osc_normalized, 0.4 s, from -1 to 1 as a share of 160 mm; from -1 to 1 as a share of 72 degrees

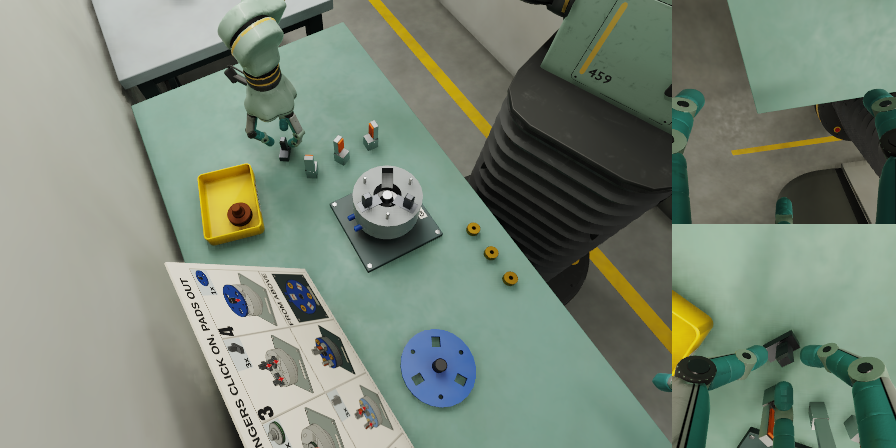R 466 -452 59, 0 0 -100, -93 37 0, 34, tips 0 -25 146, 21 13 147, -22 13 147. L 487 303 218, 0 0 -100, 0 -100 0, 142, tips 0 82 147, 71 -41 147, -71 -41 147. Base. Camera 731 3 689, -28 -34 -90, -68 73 -6

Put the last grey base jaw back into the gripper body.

[0.001, -0.002, -0.086, 0.000, 0.000, 0.000, 0.51, 0.000, 0.000, 0.000, 0.000, 0.000, 0.000, 0.000, 0.000, 0.000, 0.000, 0.000, 0.000, 0.000, 0.000, 0.000, -1.00, 0.000, 0.000, 0.000, 0.000, 0.000, 0.000, 0.000, 0.000, 0.000, 0.000, 0.000, 0.000]
